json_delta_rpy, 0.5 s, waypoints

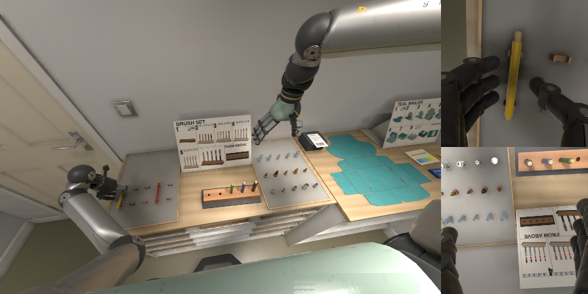R 494 -267 377, 0 0 -100, 0 100 0, 126, tips 0 -75 145, 23 74 147, 0 74 147, -23 74 147. L 519 447 54, 17 0 -99, 5 -100 1, 32, tips 0 26 145, 23 -24 147, 0 -24 147, -23 -24 147. Base. Head -8 48. Camera 133 -11 751, 66 -9 -75, -14 -99 0

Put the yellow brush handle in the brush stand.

{"right": {"position": {"x": -0.1, "y": 0.0, "z": 0.0}}, "left": {"position": {"x": -4.7, "y": 0.5, "z": -23.9}, "rotation": {"roll": -0.2, "pitch": 9.3, "yaw": -2.0}, "grip": 0.26, "thumb": {"thumb_x": 0.0, "thumb_y": 0.5, "thumb_z": -0.2}, "index": {"index_x": 0.0, "index_y": -0.1, "index_z": -0.1}, "middle": {"middle_x": 0.0, "middle_y": -0.9, "middle_z": 0.0}, "ring": {"ring_x": 0.0, "ring_y": -0.1, "ring_z": -0.1}}}
